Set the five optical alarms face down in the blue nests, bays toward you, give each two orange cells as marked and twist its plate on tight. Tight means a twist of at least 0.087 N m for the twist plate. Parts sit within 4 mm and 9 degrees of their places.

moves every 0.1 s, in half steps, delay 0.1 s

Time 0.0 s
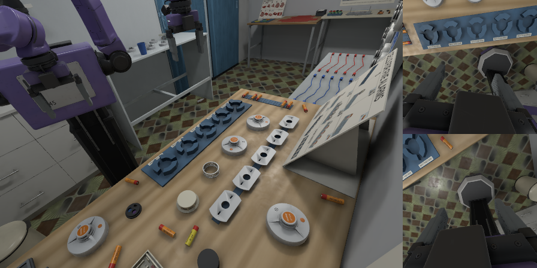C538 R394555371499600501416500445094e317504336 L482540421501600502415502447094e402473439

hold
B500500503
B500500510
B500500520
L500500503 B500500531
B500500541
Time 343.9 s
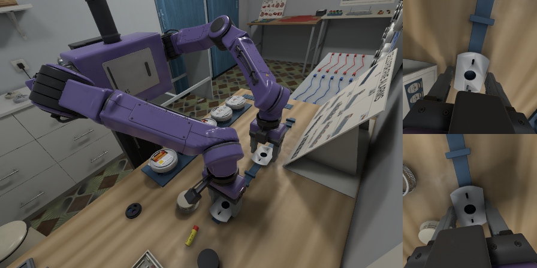C538 R503613318499600500578500437057e427526336 L539612363502600500424502564064e517529437

R500500500500500500497
R500500500500500500497
R499500502500500500497
R499500502500500500497
R499498502500500500497
R500498500500500500497
R500498500500500500497 L500500500500500500497
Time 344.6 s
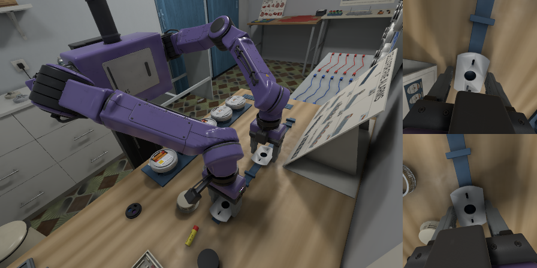C538 R503613318499600500578500437057e427526336 L539612363502600500424502564064e517529437

R500500500500500500497
R500500500500500500497 L500500500500500500497
R500500500500500500497
R500500500500500500497 L499500502500500500497
R500500500500500500497
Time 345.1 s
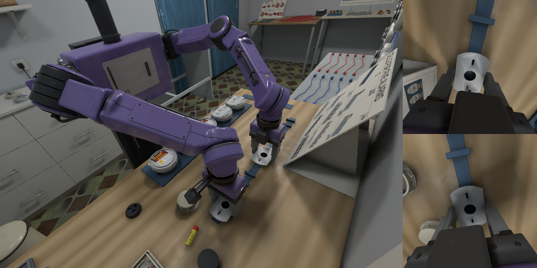C538 R503613318499600500578500437057e427526336 L539612363502600500424502564058e517529437

R500500500500500500497 L500500500500500500497
R500500500500500500497 L500500500
R500500500500500500497
hold
R500500500500500500497
R499500502500500500497
R499500502500500500497
hold
R500498500500500500497
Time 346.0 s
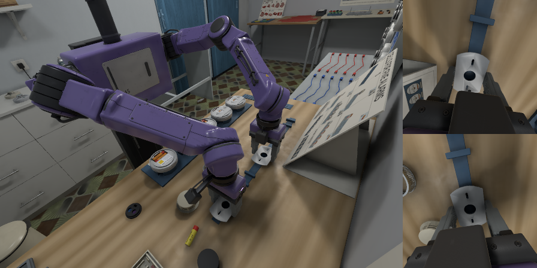C538 R503613318499600500578500437057e428526336 L539612363502600500424502564057e517529437

L500498500
R500494500 L500494500
R499488502 L498486499
R496480502 L497478500
R492470507500498500500 L491468505500496500500
R483460515500494500500 L483458515500492500500
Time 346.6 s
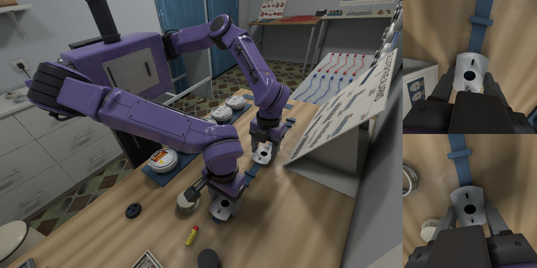C538 R503611319499600500578500437057e427525336 L539610363502600500424502564057e517528437

R472454526500490500500 L472450526500488500500e507452533
R456446537500484500500 L457448540502484501500e509440545
R442448546500478500500e439436481 L444452553502478501500e507434553
R429452556502472501500 L434458560502472501500e502428557
R421464563502468501500 L426468567502468501500e496428558
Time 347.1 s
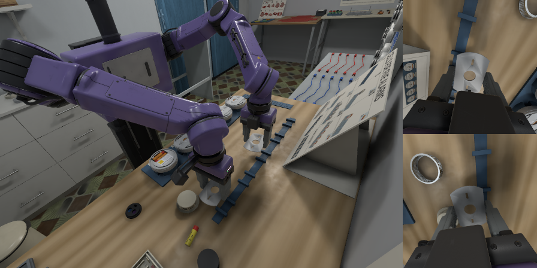C538 R495602325500600499584499445057e420515334 L531600370502600500417502556057e518517444

R419476569502464501500 L419476569502464501500e490432555
R417488572502460501500 L414486573502460501500e484434551
R413498577502458501500 L410494574502460501500e480438545
R412500579502458501500 L410500574502458501500e474442540
R413500577502458501500 L410502577502458501500e472444536
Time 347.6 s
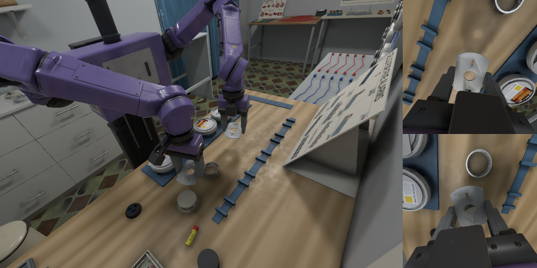C538 R478598339500600499595500469057e405504330 L514596383502600500405502532057e516503455

R417502575502458501500 L413504577502458501500
R422504571500460500500 L417504572502460501500
R429510566500464500500 L423506567502464501500
R436514557500470500500 L430508558502468501500
R446518547502476501500 L441512548502474501500
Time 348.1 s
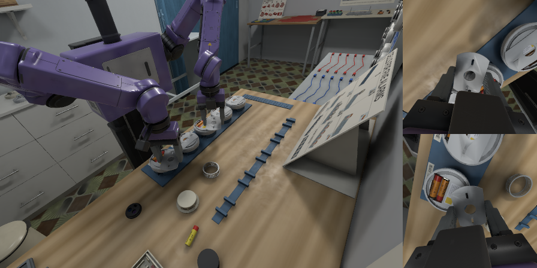C538 R461599353501600499600499497057e394500329 L496597397502600501400502504057e509492461

R456518537502482501500 L456516537500480500500e480482503
R469516527502486501500 L472516526500484500500e487490500
R481512518 L483512519
R489508511500494500500 L489506511
L494502508500498500500
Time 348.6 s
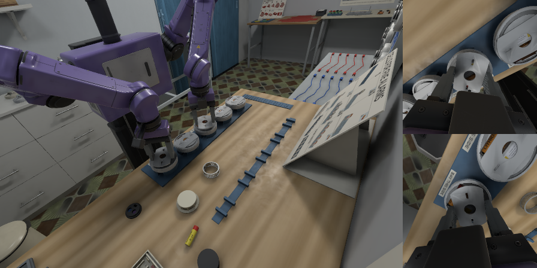C538 R454602359500600500600500508057e391499329 L489600403502600501400502491057e504487462

hold
L500500500
hold
hold
hold
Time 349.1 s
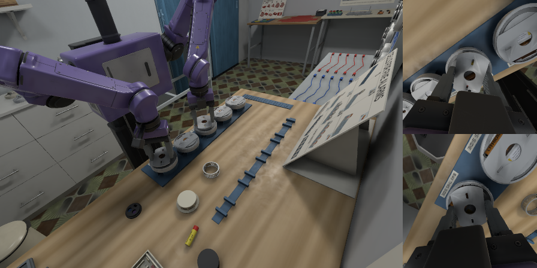C538 R453602360500600500600500509057e391499329 L488600404502600501400502491057e503487462

L500500500
L500502500
R499502502500502500500 L502504501
L502506501
R500506503 L500506503
R500506503 L499508502500502500500
R500510503 L500508500
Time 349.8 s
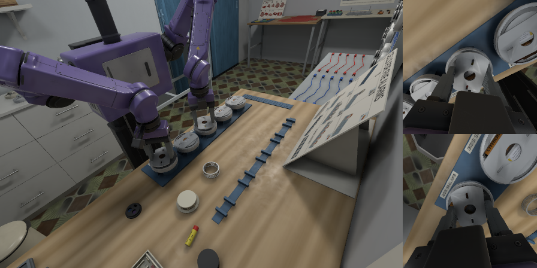C538 R453603360500600500600500508057e392499329 L488601404502600501400502491057e504487461

R499510502 L500510500
R500510500 L503508500
R500510500 L502510501
R500508500 L500508503
L499508502
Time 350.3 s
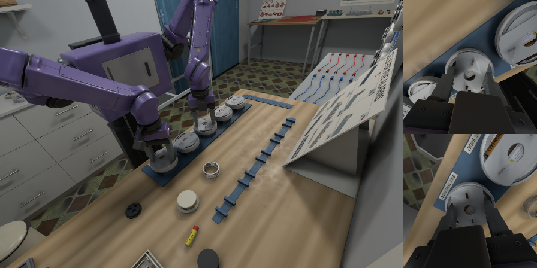C538 R453605360500600500600500508057e393500329 L489603404502600501400502492057e504488460

hold
hold
hold
L500502500500500500514
L500500500500500500504
L500500500500500500497
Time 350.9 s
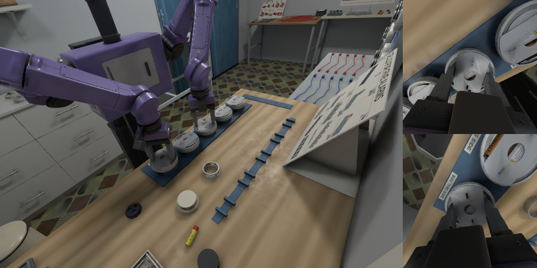C538 R453605360500600500600500508057e393500329 L488603404501600501400501492071e504488460

hold
L500500500500500500497
hold
L500500500500500500497
L500500500500500500497
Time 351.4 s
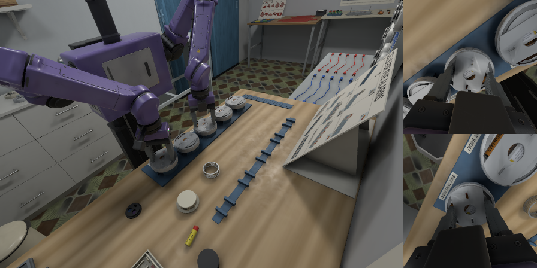C538 R453605360500600500600500508057e393500329 L488603404501600501400501492064e504488460

hold
hold
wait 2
L501500498500500500497
L501500498500500500497
L500500500500500500497
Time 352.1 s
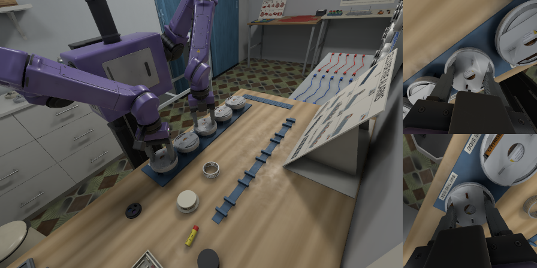C538 R453605360500600500600500508057e393500329 L488603404501600501400501492058e504488460

hold
L500500500500500500497
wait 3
R500504500500506500500 L500500500500504500500
R500504500500510500500e501502498 L500500500500508500500
R502504501500518500500e504500501 L500500500500518500500
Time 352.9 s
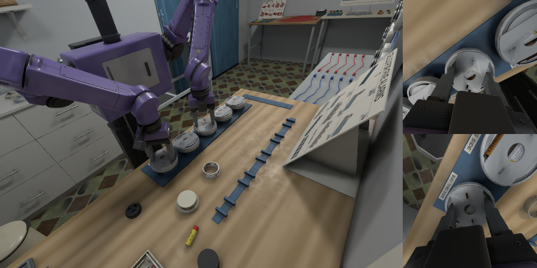C538 R453605360500600500600500508057e393500329 L488603404501600501400501492057e504488460

R502504501500526500500 L500500500500526500500
R500504500500532500497 L501502498500532500500
R499504502500536500500 L503502500500536500500
R499504502500538500500 L503502500500536500500
R499504502500538500500 L502502501500538500500
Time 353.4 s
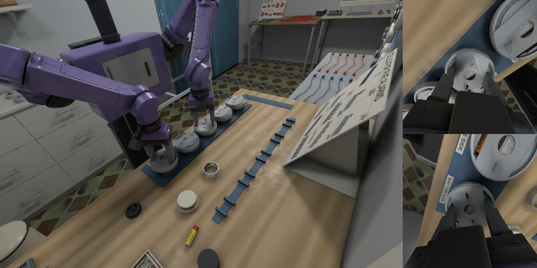C538 R453605360500600499600500491057e394498330 L489603404501600501400501509057e506490461

R500504503500540500500 L500502500500538500500e521518509
R500504503502540501500 L502502501500538500500
R500504503500540500500 L500502500500538500500
R499504502500540500500 L500502500500538500500
R499504502500540500500e505492509 L502502501500538500500
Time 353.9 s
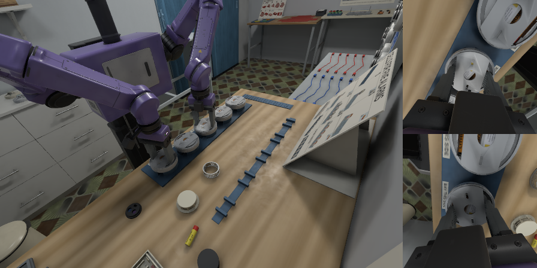C538 R453605360500600499594500465057e395495333 L489603405502600500406501535057e510493463

R499504502501540498500e505492509 L502504501500538500500
R499504502500538500500e507492510 L502504501500538500500
R499504502502536501500e507488513 L502504501500536500500
R500504503502530501500 L502504501500528500500
R500504503502522501500 L502504501500520500500
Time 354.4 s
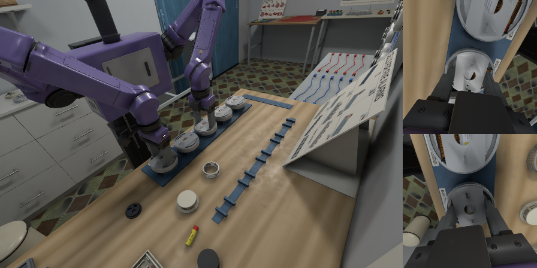C538 R453605361500600499582500442057e396493336 L489603406502600500419501558057e513495465

L502504501500512500500
L502504501500508500500
hold
hold
hold
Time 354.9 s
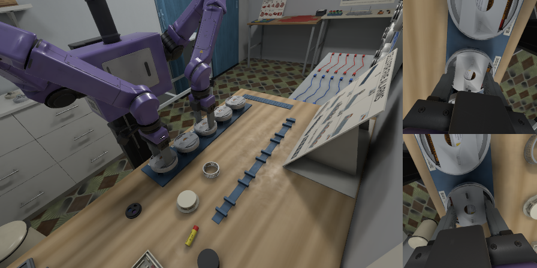C538 R453605361500600499576500436057e397492337 L490603406502600500424501565057e514496465

R500502503500506500500 L502504501500506500500
R500502503500508500500 L502504501500508500500
R500502503502512501500 L500504503500512500500
R500502503503514500500 L500504503500516500500
R500502503503518500500 L500504503500518500500
R500502503500518500500 L500502503500520500500
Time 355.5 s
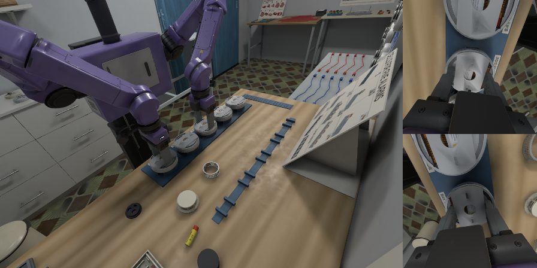C538 R453605361500600499572500431057e397491338 L490603406502600500429501570057e514497466

R499502502502520501500 L502502501500520500500
R500504500502518501500 L502502501500520500500
R499504502500516500500 L500502500500516500500
R497504500500512500500 L500502500500514500500
hold
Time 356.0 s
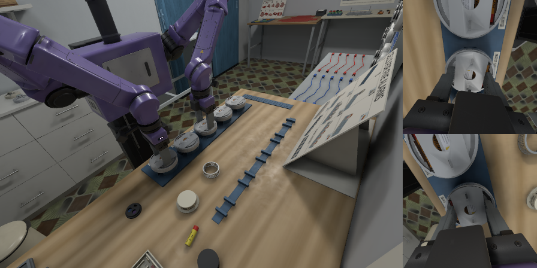C538 R453605361500600499566500425058e398490339 L490603406502600499435501576058e515498466

hold
R499504502502506501500
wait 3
L498502499500504500500
R499504502500502500500 L498502499500500500500
R499502502500496500500 L498502499500494500500e503504500
R499502502501490498500 L498502499500488500500
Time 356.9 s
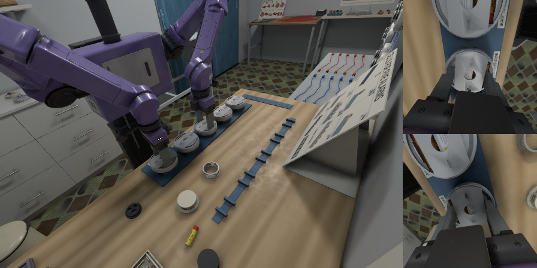C538 R453605361499600499565500424058e398490339 L490603406502600500436501577058e515498466

R499500502500484500500 L498500499500484500500
R498498499500482500500 L500498500500482500500
R498498499500482500500 L500496500500480500500
R500496500500484500500 L500494500500480500500
R500496503500486500500 L500494500500484500500
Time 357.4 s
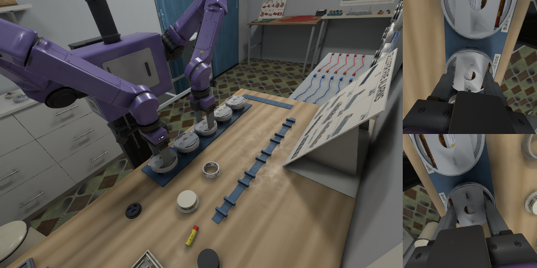C538 R453605361500600500572500431057e397491338 L490603406502600500428501569057e515497466

R500496503500490500500 L500496500500488500500
hold
R500498500
hold
hold
L499500502
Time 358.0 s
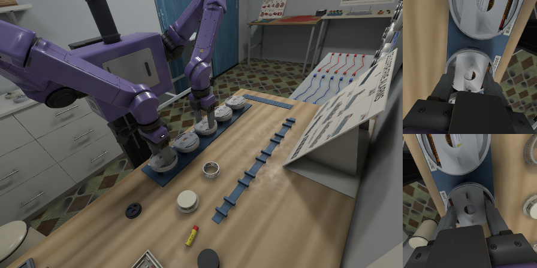C538 R453604361500600500576500435057e396491337 L490603406502600500423501564057e514496466

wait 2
R500500500 L500500500
R500502500 L500502500
R498502499
R498502499 L498504499
hold
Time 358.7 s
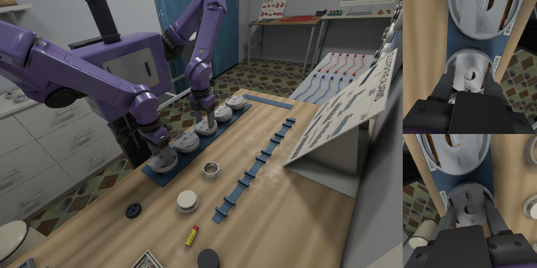C538 R453604361500600500576500435057e397491337 L490603406502600500424501564057e514496465

hold
L499502502
R500500500
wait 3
R500498500500500500514 L500500500500500500514
R500498500500500500506 L499498502500500500506
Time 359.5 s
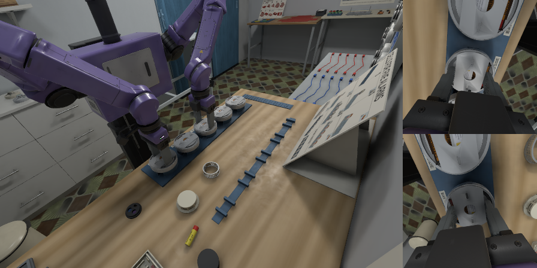C538 R453605361500600500576500435057e397491337 L490603406502600500424501564058e514496465

R500498500500500500497 L499500502500500500497
hold
L500500500500500500496
hold
R500500500500500500497
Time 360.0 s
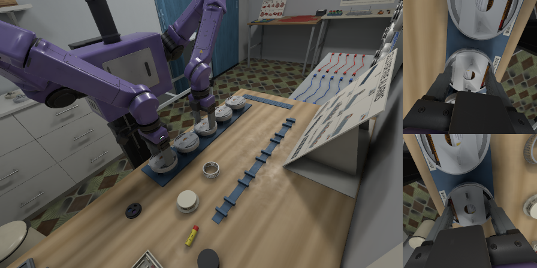C538 R453604361500600500576500435066e396491337 L489603406502600500424501564063e514496465

hold
hold
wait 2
R500496500 L500494500
R499490502500500500503 L500488500500500500503
R499480502e484498495 L502478501
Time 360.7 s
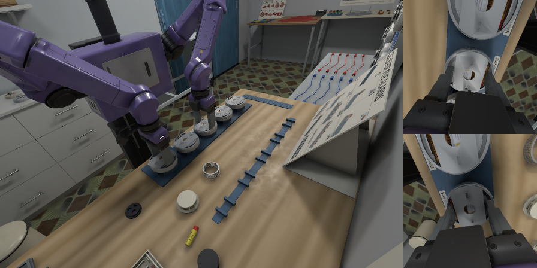C538 R453604361500600500576500435066e396491337 L489603406502600500424501564066e513496466

R499470502500500500505 L504468505500500500504
R500458500 L509460512
R498450499500500500505 L519454522500500500504
R498444499 L534450538e505496579
R496442499500498500505 L547448557500500500505e506504603
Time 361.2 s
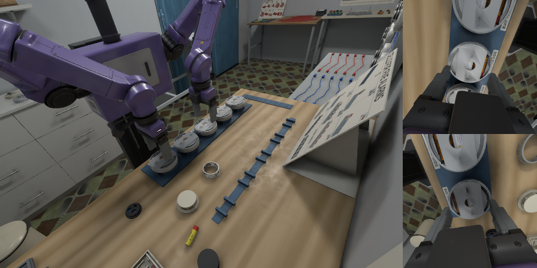C538 R453597360500600500576500435076e392490337 L491596408502600500424502564074e513494471

R494440498 L560446569e506512620
R492440497502498501505 L569448578500500500504e500520628
R492440494 L574450587e496536636
R492440494500498500504 L576454594503500500504e502570645
R492442494 L578456598e506610646
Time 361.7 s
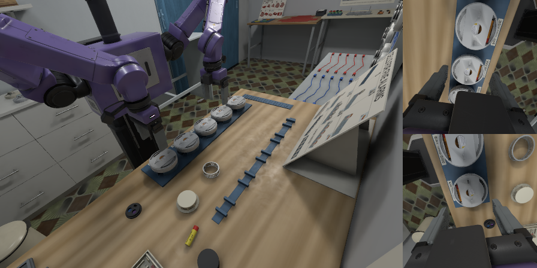C538 R451583359500600500577500436090e381487338 L506584425501600499424502564087e513499502

R492444497499498502503 L578456598503500500504e506644636
R494452498 L578456593e503656614
R494460498 L574456585e498650584
R495470496e483500499 L568460572e494624554
R495480496e488506493 L556464561504500498503e492594534
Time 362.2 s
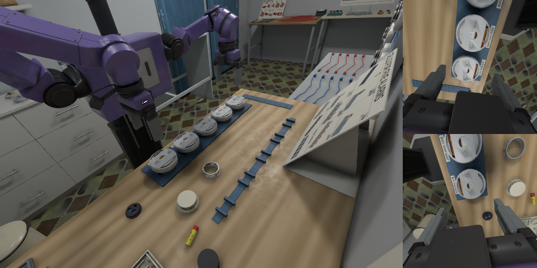C538 R450573359500600500577500437093e375486340 L521575443501600498424502565091e513530525

L540474546
R498496499 L526482532
L515492519
hold
hold
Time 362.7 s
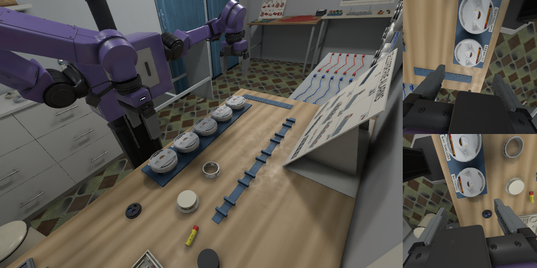C538 R450572359499600500577500437093e374486339 L526571450501600500424501565094e512538528

hold
hold
hold
hold
hold
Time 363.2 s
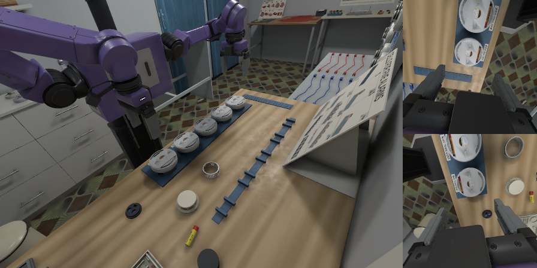C538 R450572359499600500577500437093e374486339 L526571450502600500424501565094e512538528

hold
hold
hold
hold
hold
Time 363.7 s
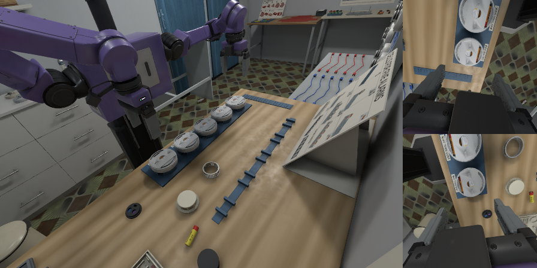C538 R450572359499600500577500437093e374486339 L526571450502600500424501565094e512538528

done
